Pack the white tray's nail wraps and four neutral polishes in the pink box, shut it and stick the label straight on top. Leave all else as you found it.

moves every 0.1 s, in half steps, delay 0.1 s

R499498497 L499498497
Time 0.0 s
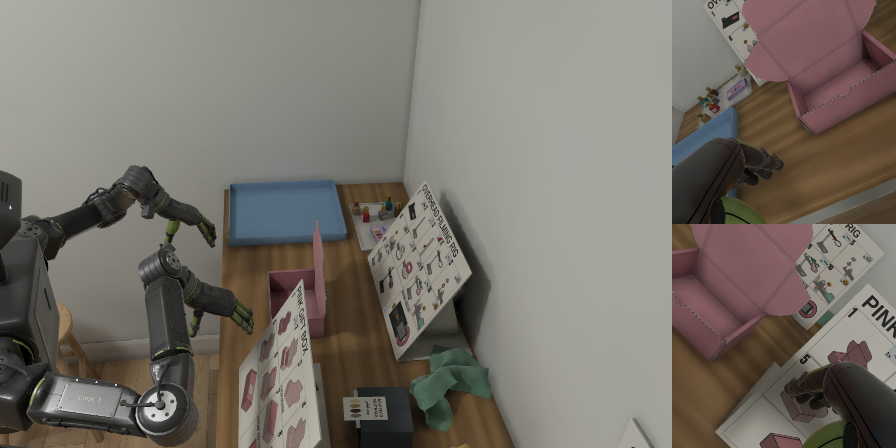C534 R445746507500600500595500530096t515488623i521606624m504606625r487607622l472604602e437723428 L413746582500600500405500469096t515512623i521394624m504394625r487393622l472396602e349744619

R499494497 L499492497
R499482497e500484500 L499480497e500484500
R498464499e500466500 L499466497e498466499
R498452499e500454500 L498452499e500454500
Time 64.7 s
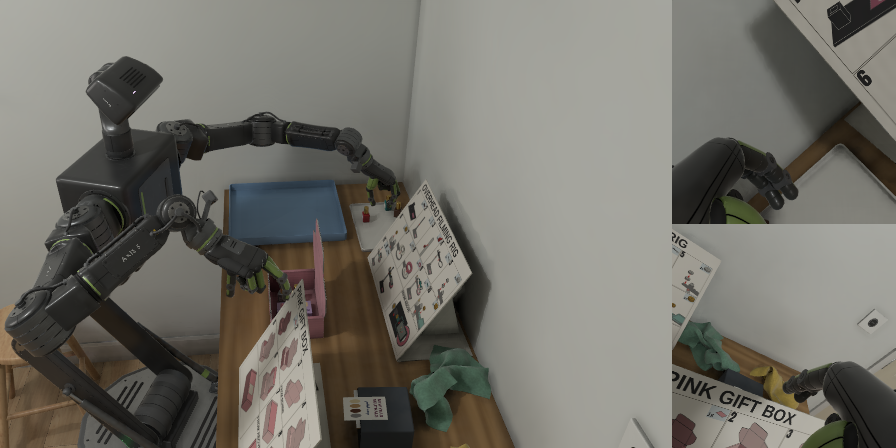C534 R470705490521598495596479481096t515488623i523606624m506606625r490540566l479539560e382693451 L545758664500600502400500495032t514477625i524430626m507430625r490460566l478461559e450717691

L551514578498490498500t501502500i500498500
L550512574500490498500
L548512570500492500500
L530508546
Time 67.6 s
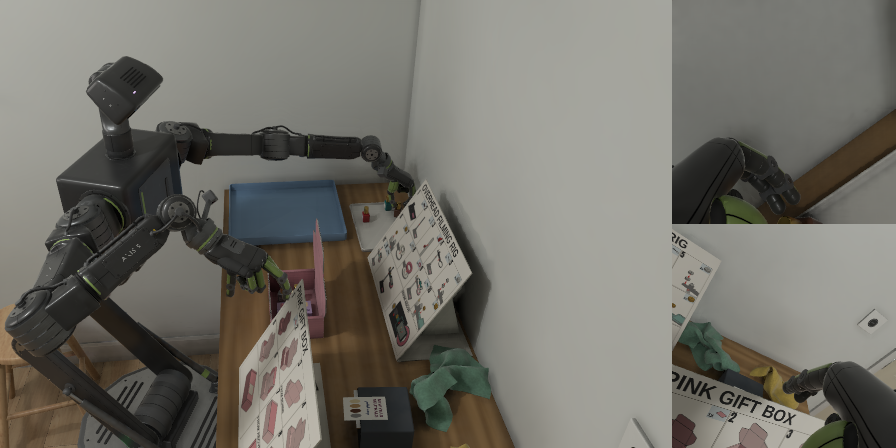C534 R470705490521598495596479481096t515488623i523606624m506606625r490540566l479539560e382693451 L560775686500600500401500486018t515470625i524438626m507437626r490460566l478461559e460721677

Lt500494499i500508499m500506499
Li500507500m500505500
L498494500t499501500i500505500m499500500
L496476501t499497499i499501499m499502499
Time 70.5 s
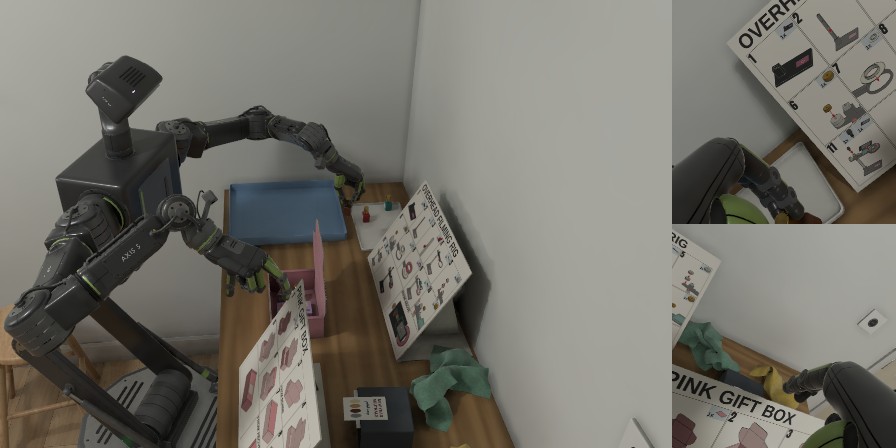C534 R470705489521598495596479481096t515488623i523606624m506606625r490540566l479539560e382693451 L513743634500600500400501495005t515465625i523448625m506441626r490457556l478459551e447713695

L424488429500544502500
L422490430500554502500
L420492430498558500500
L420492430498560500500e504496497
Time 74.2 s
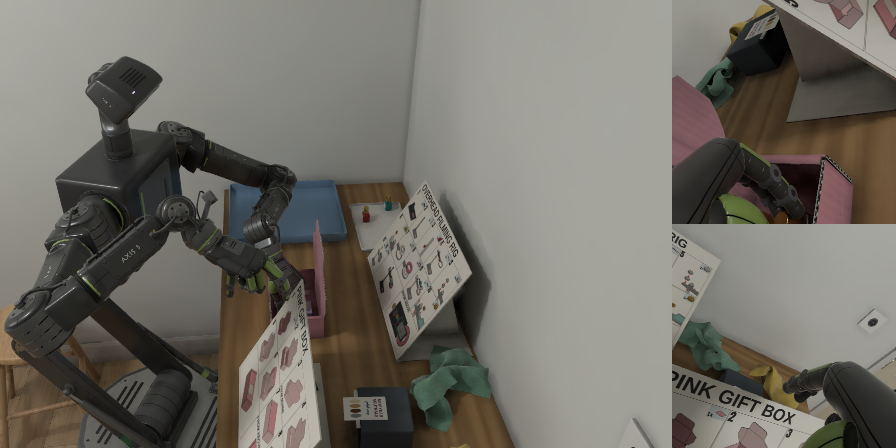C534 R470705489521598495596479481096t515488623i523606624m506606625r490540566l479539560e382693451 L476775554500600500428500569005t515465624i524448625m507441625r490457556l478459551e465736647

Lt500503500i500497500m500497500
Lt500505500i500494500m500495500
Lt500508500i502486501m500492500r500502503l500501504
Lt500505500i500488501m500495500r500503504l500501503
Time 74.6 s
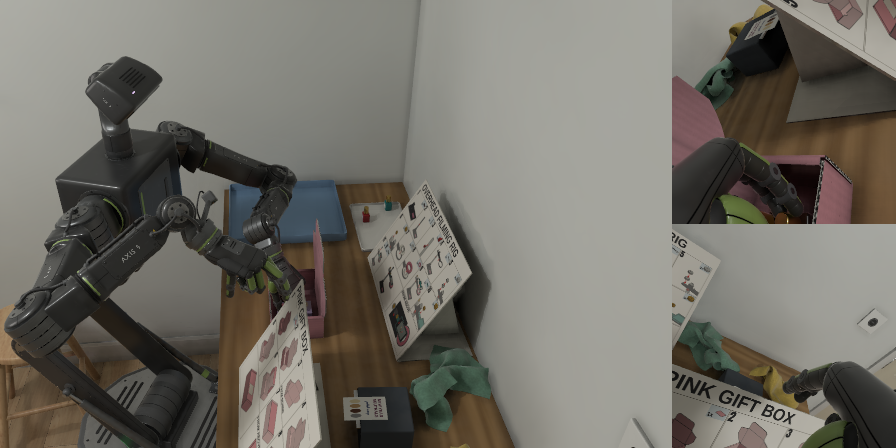C534 R470705489521598495596479480096t515488623i523606624m506606625r490540566l479539560e382693451 L476775554500600500428500569014t515469624i524444625m507437626r490457556l478459551e465736647

Lt500502500r500502506l501502506
L498498502i499498500m500501500l501500503
Ll500500503
L498496502r500500502l500500502
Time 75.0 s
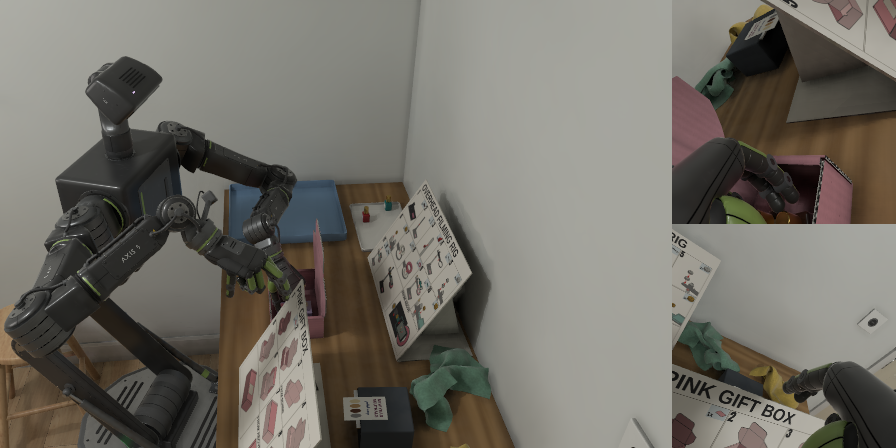C534 R470705489521598495596479480096t515488623i523606624m506606625r490540566l479539560e382693451 L476775554500600500428500569024t515473624i524434625m507433626r490460562l479460557e465736647

L498484502r500500502
L500466502r500500502
L498440502r500500502l501500501
L497420506
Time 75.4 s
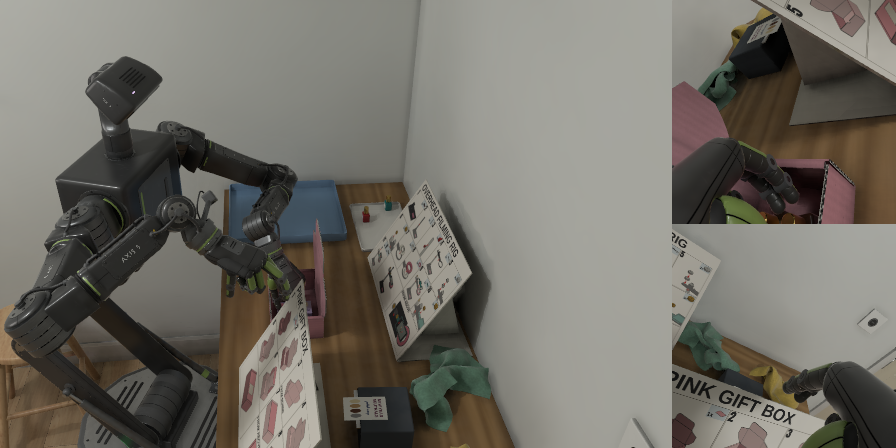C534 R470705489521598495596479481096t515488623i523606624m506606625r490540566l479539560e382693451 L476770554500600500428500569024t515473624i524434625m506434626r490460565l478460558e467733647

L490418517
L486426534
L485442556e504466542
L486454573e496470563
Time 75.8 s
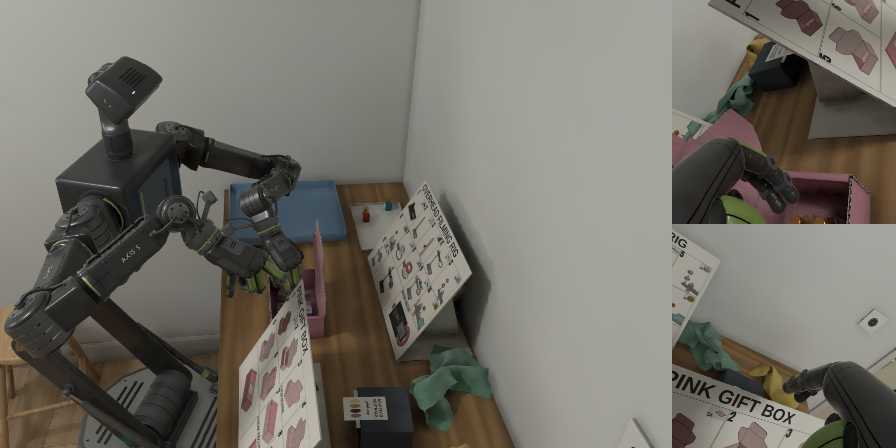C534 R470705489521598496596479481096t515488623i523606624m506606625r490540566l479539560e382693451 L474753559501600500428500569024t515473624i524434625m506434626r490460566l479460559e469725651

L485460583
L485464581
L491476550
L496492517
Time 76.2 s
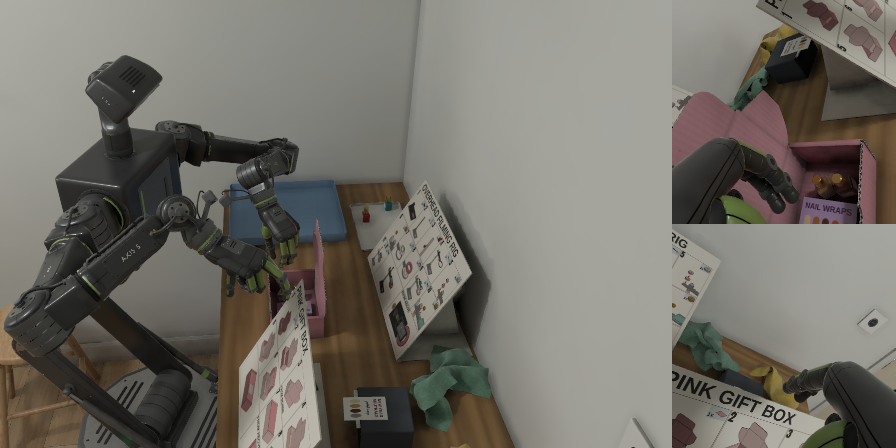C534 R470705489521598495596479481096t515488623i523606624m506606625r490540566l479539560e382693451 L471745575501600500428501569024t515473624i524434625m506434626r490460566l479460559e466721665

hold
hold
L498498502
hold
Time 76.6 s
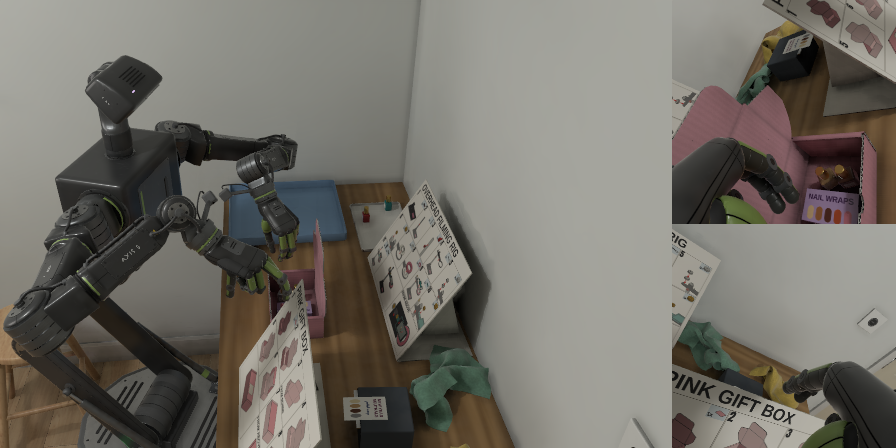C534 R470705489521598496596479480096t515488623i523606624m506606625r490540566l479539560e382693451 L471745576500600500428500569024t515473624i524434625m506434626r490460566l479460559e466721665

hold
B499499500
B498497500
B496496501
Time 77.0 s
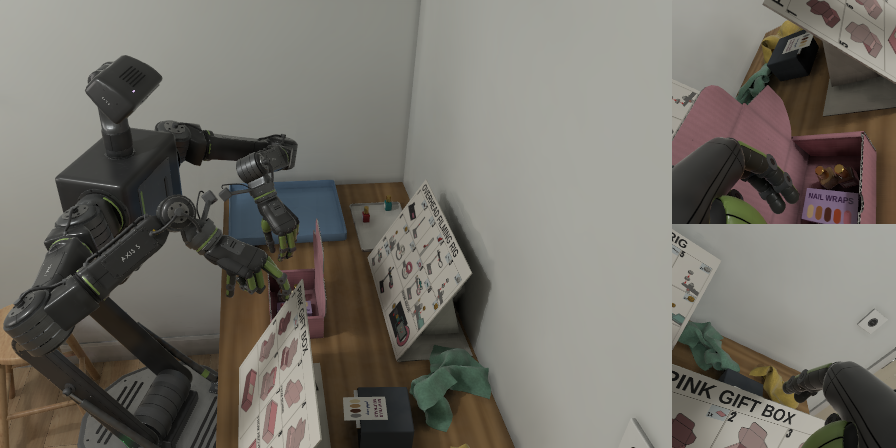C534 R470705489521598495596479481096t515488623i523606624m506606625r490540566l479539560e381693450 L471745576500600500428500569024t515473624i524434625m506434626r490460566l479460559e466721665

B495496501
B495495500
B495493500
B494493501
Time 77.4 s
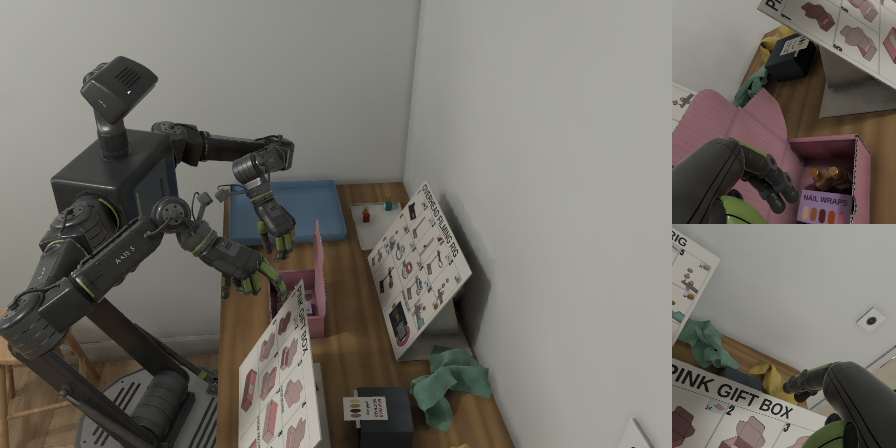C534 R467705488521598495596479481096t515488623i523606624m506606625r490540566l479539560e379693448 L468745574500600500428500569024t515473624i524434625m506434626r490460566l479460559e463721663

B493493501
B493493501
B493493501
L498498502 B494493501
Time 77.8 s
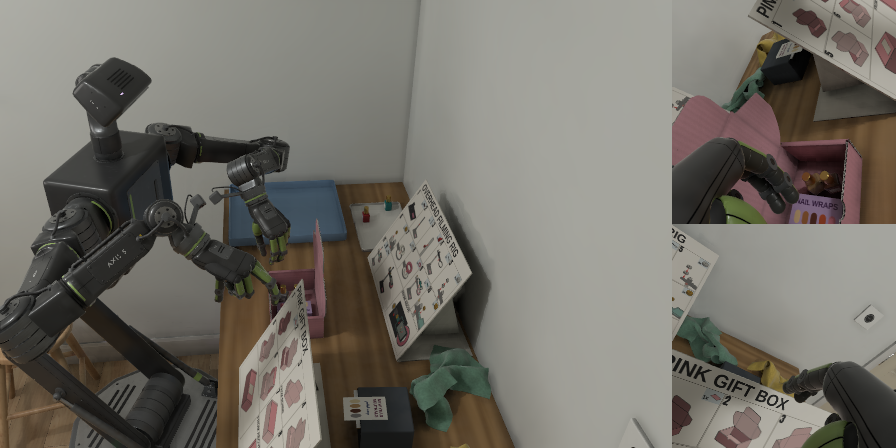C534 R464705485521598496596479481096t515488623i523606624m506606625r490540566l479539560e376693446 L465745572500600500428500569024t515473624i524434625m506434626r490460566l479460559e459721661

B494493501
B495494501
B496496500
B497497500
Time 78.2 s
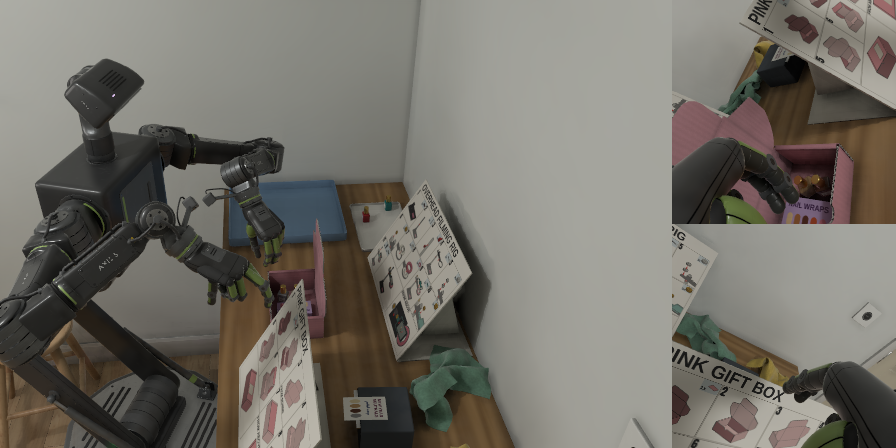C534 R461705483521598496596479481096t515488623i523606624m506606625r490540566l479539560e373693444 L462745570500600500427500569024t515473624i524434625m506434626r490460566l479460559e456721659

B498497500
hold
hold
hold
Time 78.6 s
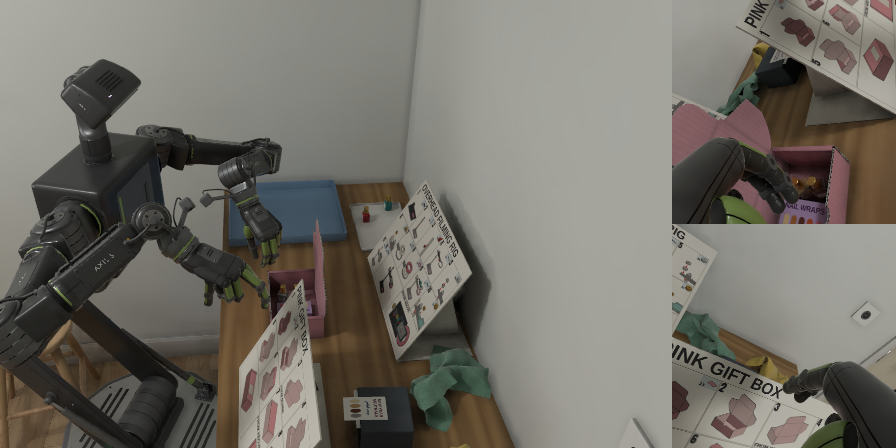C534 R460705482521598496596479481096t515488623i523606624m506606625r490540566l479539560e373693443 L461745569500600500428500569024t515473624i524434625m506434626r490460566l479460559e455721658

hold
hold
hold
hold
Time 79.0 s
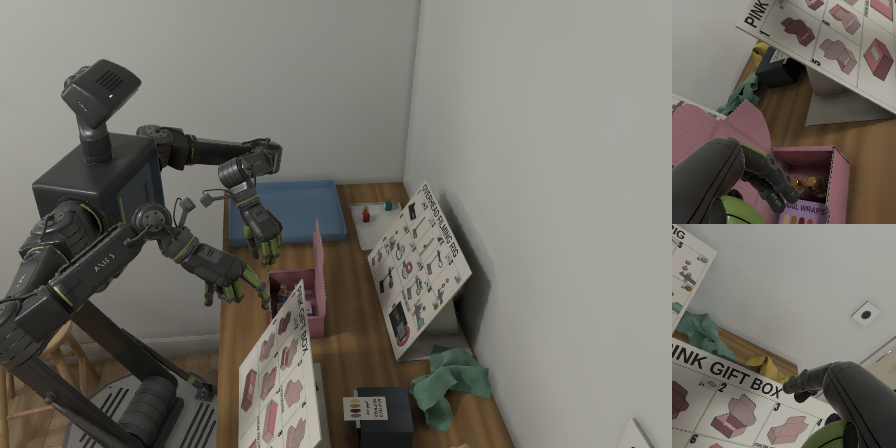C534 R460705482521598496596479481096t515488623i523606624m506606625r490540566l479539560e373693443 L461745569500600500427500569024t515473624i524434625m506434626r490460566l479460559e455721658

hold
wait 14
B500495501
B498484503
B497470506
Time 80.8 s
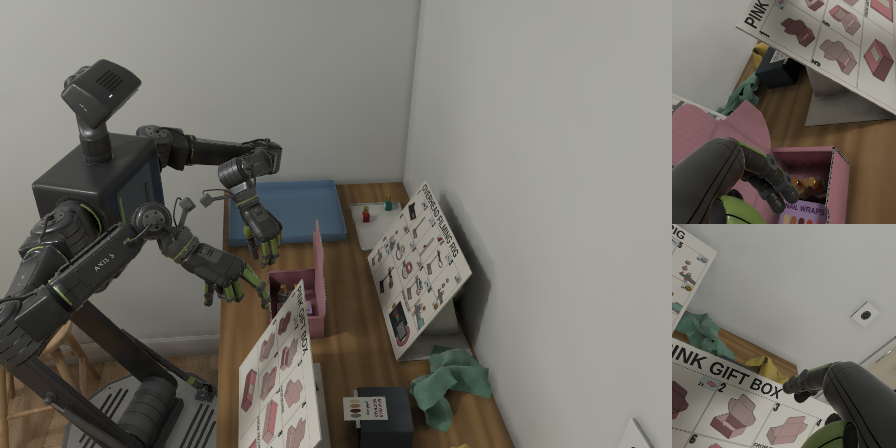C534 R460705482521598495596479482096t515488623i523606624m506606625r490540566l479539560e372693440 L461745568500600500427500569024t515473624i524434625m506434626r490460566l479460559e454721656

B496460508
B495455509
B496459508
B497469506
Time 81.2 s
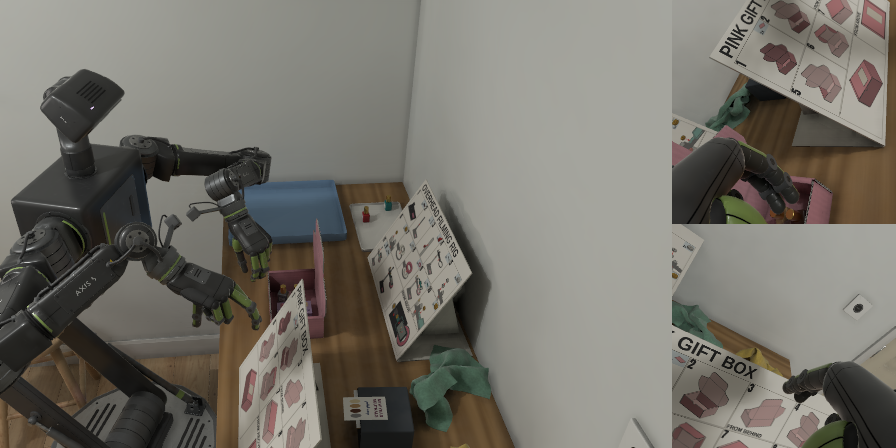C534 R456706463521598497596479484096t515488623i523606624m506606625r490540566l479539560e370693423 L455745550501600501426500567024t515473624i524434625m506434626r490460566l479460559e447721640

B498484503
hold
hold
hold
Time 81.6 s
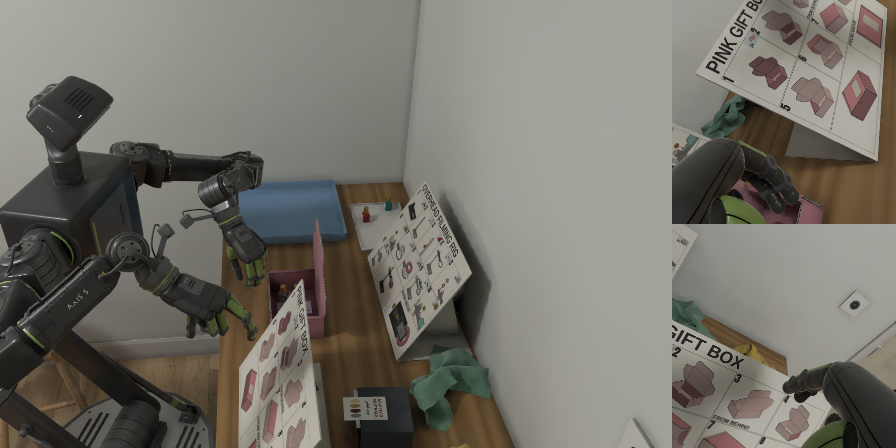C534 R457705463521598496597479485096t515488623i523606624m506606625r490540566l479539560e371693420 L454745549500600500425500566024t515473624i524434625m506434626r490460566l479460559e445721638

hold
hold
hold
hold
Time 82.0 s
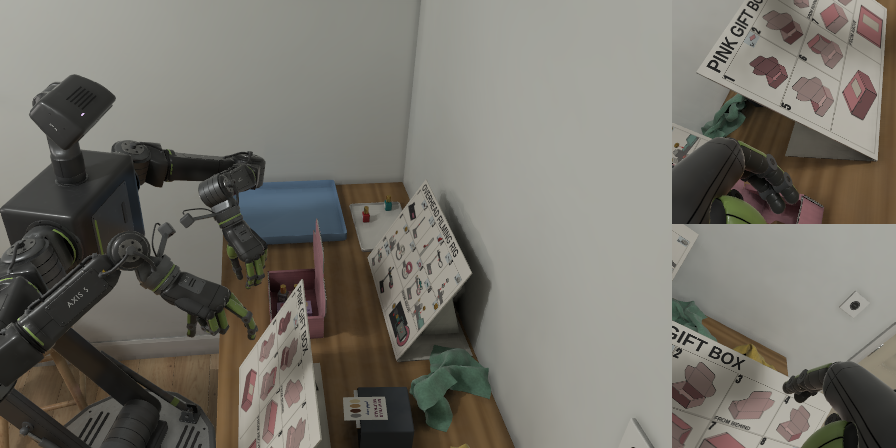C534 R456705461521598496596479484096t515488623i523606624m506606625r490540566l479539560e370693419 L454745548500600501425500566024t515473624i524434625m506434626r490460566l479460559e446721637

hold
R498504548500496500500t500505501i500493501m500495500 L516498543491492515500t500503500i500497500m500497500
R498512589500490500500t500510501i500487501m500489500 L533498579484484528500t500505500i500494500m500494500
R500514610498488500500t500513501i501488501m500488500 L539498597481480532500t500505500
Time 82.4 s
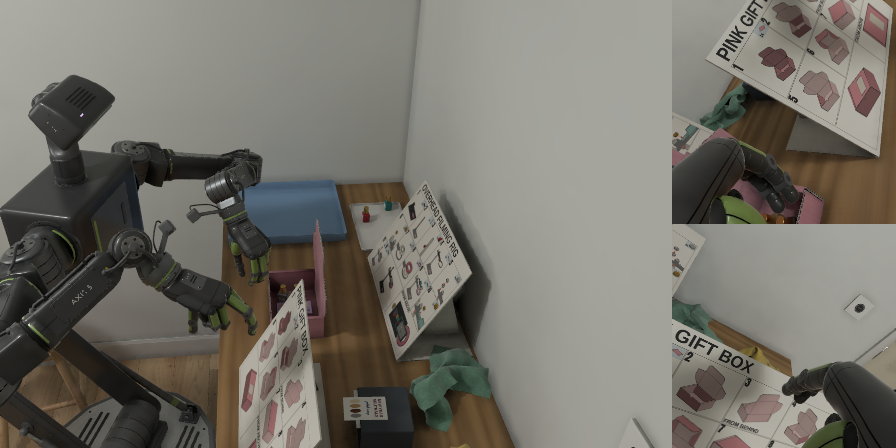C534 R456707471521598497597479488091t515493624i523598625m506601625r490540566l479539560e375692421 L457745556490599495421496562029t515475624i524431625m507431626r490460566l479460559e440721647

R502514612500490502500t500511500i501492500m500488500 L535500595479480534500t500504500i500496500m500496500
R504516604500490502500t500512500i500490500m500488500e577480529 L535498597481480534500t500505500i500496500m500496500
R501518598500490500500t500506500i500497500m500497500r500500499 L539496599481480534500t500505500i500496500m500495500
R499516595500490500500t501520499i499489500m500491499r500500498l500500498 L539494593483476534500t500506500i500495500m500495500
